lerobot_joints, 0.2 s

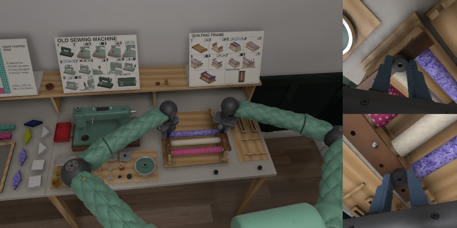R joints 86 38 -91 103 -95 88 -93, 777 -117 146, 0 -1 -100, 39 92 -1, 23. L joints 79 44 -82 104 -97 91 93, 778 186 145, 0 -1 -100, 56 -83 0, 23. Torso joints 631. Base. Camera -58 310 1391, 61 -10 -78, -11 -99 4
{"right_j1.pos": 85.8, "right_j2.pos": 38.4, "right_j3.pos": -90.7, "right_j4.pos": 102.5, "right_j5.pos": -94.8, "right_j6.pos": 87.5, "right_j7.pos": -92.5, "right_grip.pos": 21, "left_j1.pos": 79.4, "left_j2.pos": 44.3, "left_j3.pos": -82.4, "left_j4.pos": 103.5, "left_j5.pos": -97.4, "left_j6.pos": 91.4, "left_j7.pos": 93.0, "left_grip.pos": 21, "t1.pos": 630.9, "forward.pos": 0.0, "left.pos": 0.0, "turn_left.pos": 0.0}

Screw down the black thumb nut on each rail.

{"right_j1.pos": 84.9, "right_j2.pos": 38.3, "right_j3.pos": -89.7, "right_j4.pos": 102.5, "right_j5.pos": -95.1, "right_j6.pos": 88.3, "right_j7.pos": -64.6, "right_grip.pos": 12, "left_j1.pos": 80.1, "left_j2.pos": 44.2, "left_j3.pos": -83.4, "left_j4.pos": 103.2, "left_j5.pos": -97.0, "left_j6.pos": 91.0, "left_j7.pos": 65.0, "left_grip.pos": 14, "t1.pos": 631.8, "forward.pos": 0.1, "left.pos": 0.0, "turn_left.pos": 0.0}
